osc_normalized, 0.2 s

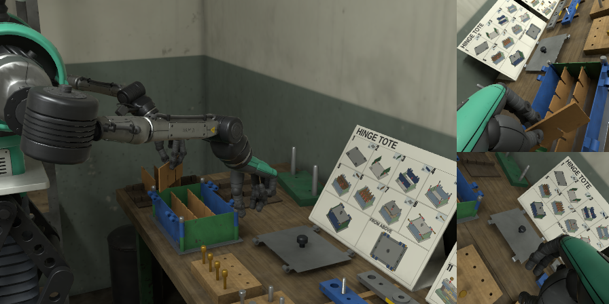R 436 -328 202, 0 0 -100, 90 43 0, 31, tips 15 24 124, 24 70 125, 6 70 125, -10 40 66, -22 39 60. L 413 107 167, 5 -5 -100, -75 66 -7, 0, tips 15 -39 124, 24 -51 126, 7 -53 125, -10 -42 56, -22 -42 51. Base. Camera -39 -1276 664, 39 87 -31, 91 -41 0

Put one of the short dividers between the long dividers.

[0.000, 0.000, 0.000, 0.000, 0.000, 0.000, 0.35, 0.000, 0.000, 0.000, 0.000, 0.000, 0.000, 0.000, 0.000, 0.000, 0.000, 0.000, 0.000, 0.000, 0.000, 0.000, 0.058, -0.260, -0.004, -0.001, -0.005, -0.228, 1.00, 0.000, 0.000, 0.000, 0.000, 0.000, 0.000, 0.000, 0.000, 0.000, 0.000, 0.000, 0.000, 0.000, 0.000, 0.000, 0.000, 0.000, 0.000]
